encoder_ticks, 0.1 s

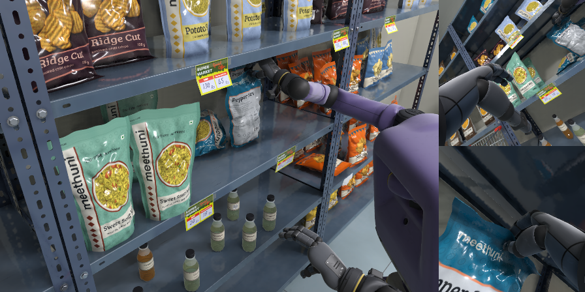R joints 107 54 -72 109 -9 -99 67, 626 -416 1214, 62 -69 -38, 25 -28 92, 0, tips 18 32 106, 26 45 108, 7 45 108. L joints 53 71 -49 121 -57 -5 132, 565 218 974, 63 -56 -53, -42 33 -85, 83, tips 17 11 104, 26 -92 107, 7 -92 107. Torso joints 216. Camera 732 795 1547, 0 -89 -46, -100 0 -1
3261,2659,1233,3290,1940,917,2807,0,18,32,106,26,45,108,7,45,108,2647,2859,1492,3429,1402,1989,3551,83,17,11,104,26,-92,107,7,-92,107,216

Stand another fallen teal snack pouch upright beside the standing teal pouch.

3256,2678,1229,3301,1915,946,2817,0,21,62,92,26,24,95,7,32,101,2646,2859,1493,3429,1402,1989,3552,83,17,11,104,26,-92,107,7,-92,107,216
